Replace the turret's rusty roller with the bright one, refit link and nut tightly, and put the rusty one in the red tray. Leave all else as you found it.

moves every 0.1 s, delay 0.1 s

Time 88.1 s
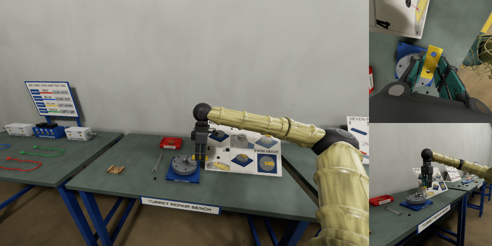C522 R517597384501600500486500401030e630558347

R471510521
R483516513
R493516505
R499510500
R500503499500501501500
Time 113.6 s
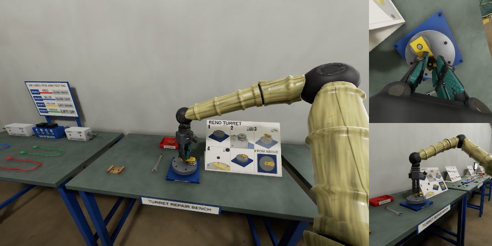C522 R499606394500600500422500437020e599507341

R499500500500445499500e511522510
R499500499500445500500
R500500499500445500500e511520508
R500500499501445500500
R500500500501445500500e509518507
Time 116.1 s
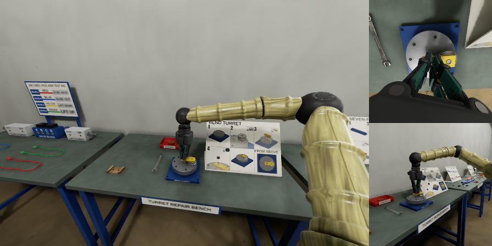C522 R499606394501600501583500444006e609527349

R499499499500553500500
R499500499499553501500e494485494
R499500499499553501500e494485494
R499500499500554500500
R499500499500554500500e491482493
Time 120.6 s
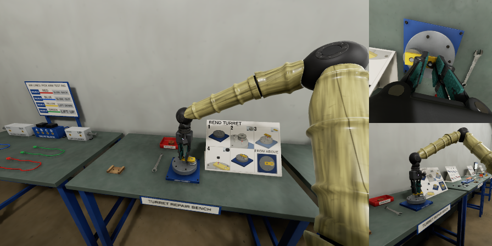C522 R499606394500600499401500517020e590496335

R499499499501445500500e519526514
R500500499501445500500
R500501500500445499500e514523511
R499500500500445499500
R499500500500445500500e512522510
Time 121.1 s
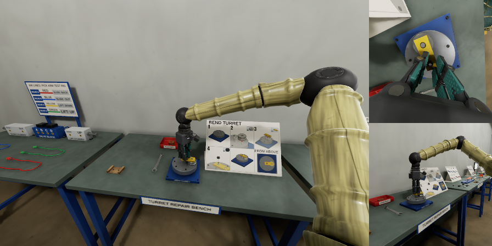C522 R499606394501600499443500418020e601511343

R500500499500445500500
R500500500501445500500e510520509
R499500500501445500500
R500500500500445499500e508518507
R500500499500446499500
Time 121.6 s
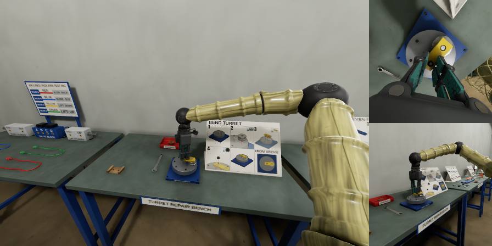C522 R499606394501600500532500405020e606520346

R500500500500448500500e507517506
R499499499500448500500
R500500500501447500500e506516505
R499500500501447500500
R500500500500449500500e505515505
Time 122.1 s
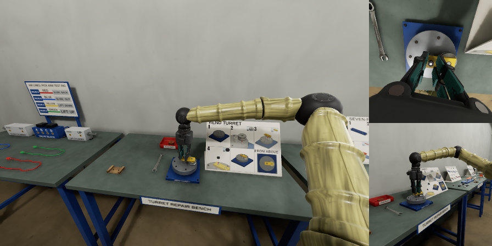C522 R499606394500600501597500474020e609528349

R499500499500463500500
R499501499500484500500
hold
R500499500500500500480
hold
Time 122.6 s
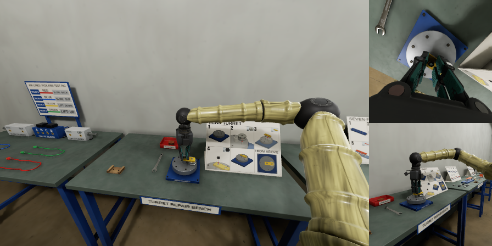C522 R499606394500600501599500517020e611532351

hold
hold
hold
hold
R499500499500501500500
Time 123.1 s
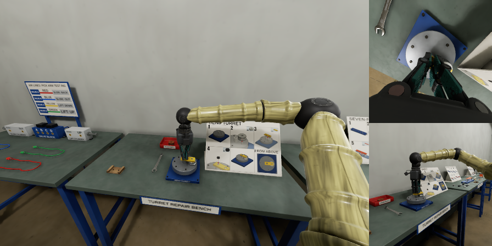C522 R499606394500600501599500517008e611532351

R499500499500516500500
R499500499500536500500e496492498
R499500499500549500500
R499500499499553500500e495487496
R499500499499552500500
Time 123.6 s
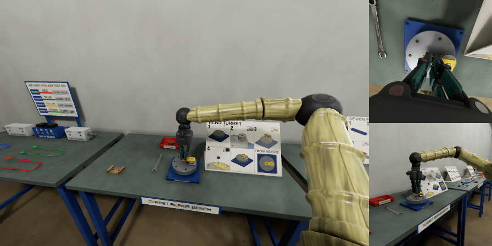C522 R499606394501600501589500454008e609527349

R499500499500552500500e494486495
R499500499500553500500
R499500499500552501500e494485494
R499500499500553501500
R499500499499554500500e492484494
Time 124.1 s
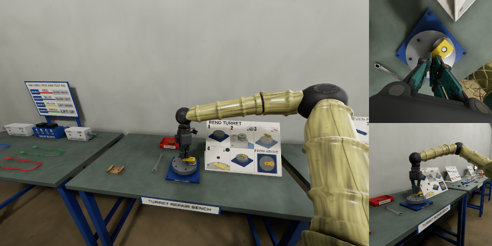C522 R499606394501600501521500402008e606521347

R499500499499555500500
R499500499499555500500e491482492
R499500499500555500500
R499500499500555500500e488479491
R499500499500555500500
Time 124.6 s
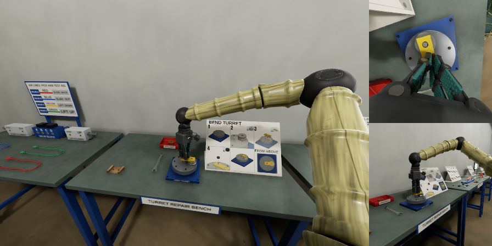C522 R500606394501600499421500439008e599508342

R499501499500555501500e486478489
R499501499500555501500
R499501499499554500500e481476487
R499501499499555500500
R499501499499555500500e475475485
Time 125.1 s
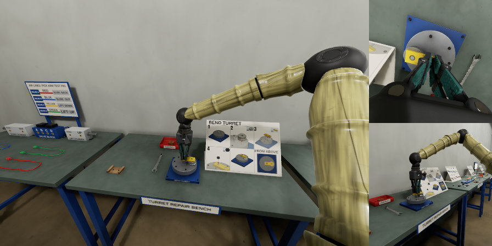C522 R500606394499600499407499536008e590495334

R499501499500555500500e473475485
R499501499499555500500
R499501499499555500500e464474482
R499501499499555499500e462476482
R499501499500555499500
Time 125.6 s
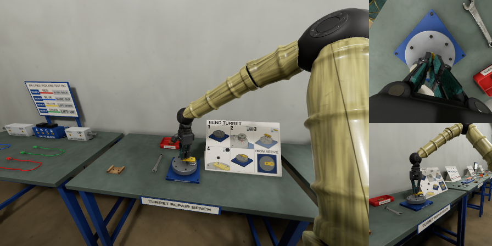C522 R500606394498600500483500599008e573482326

R499502499500555499500e455478480
R499502499500552499500
R499502500500546500500e461486484
R499502499500540500500
R499502500500531499500e464491487
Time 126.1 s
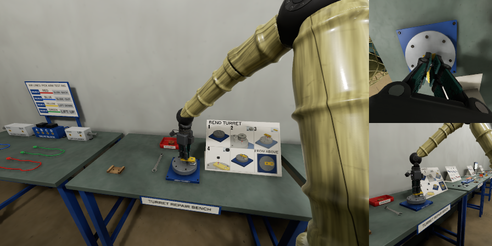C522 R500606394499600501562500578008e556474318

R499502500500516499500
hold
hold
R500500500500500500500
hold
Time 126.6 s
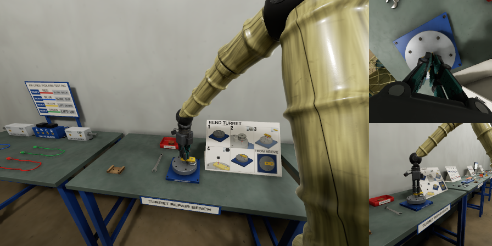C522 R500606394500600501578499563008e547471314

hold
hold
R500500500500499500512
hold
R500500500500500500500
hold
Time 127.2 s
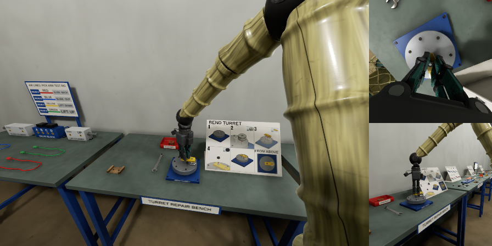C522 R500606394500600501577500563020e547471314

R499500500500499500500
R499500500500483500500
R499501499500461500500e532510515
R500501499500448500500
R501500500500445500500e546518521
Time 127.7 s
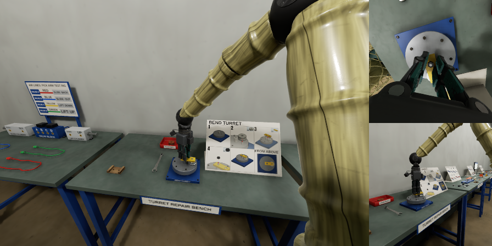C522 R500607394499600501549500587020e558475319

R500499500500445500500e546521522
R499500500500445500500e543523521
R500500500500445500500e539525520
R500500500500445500500e537526520
R500500500501446500500e534527519
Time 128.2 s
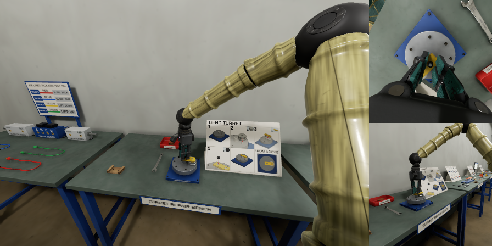C522 R499606394499600500459500591020e577484327

R499500499501446500500
R499500499500445499500e527528517
R499500499500445499500
R500500500500445500500e522527515
R500499500500445500500
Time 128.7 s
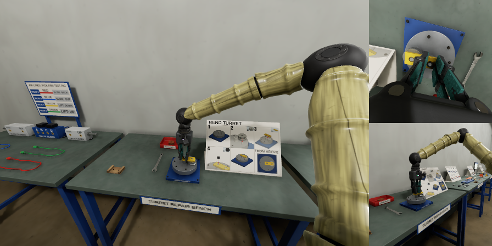C522 R499606394500600499400500502020e595501338

R500500500500445500500e517525513
R499500500500445500500
R500500500500445500500e514523511
R500500499501445500500
R499501499501445499500e511521510
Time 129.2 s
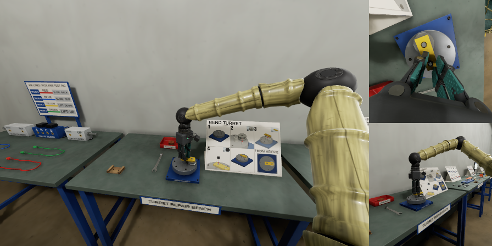C522 R500606394500600499447499415020e603513344

R499500499500445499500
R499500500500446500500e509519508
R500500500500447500500
R500500500500448500500e507517506
R499500500501448500500
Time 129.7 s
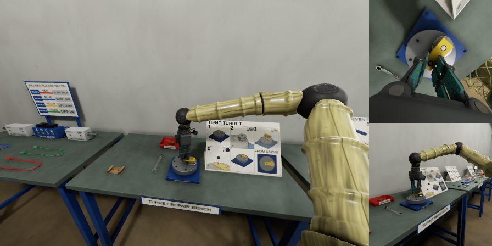C522 R499607394501600500543500410020e607523348

R499500499501447500500e507516505
R500499499500448499500
R500500500500448499500e505514505
R499500500500447500500
R500500500500456500500e505513504
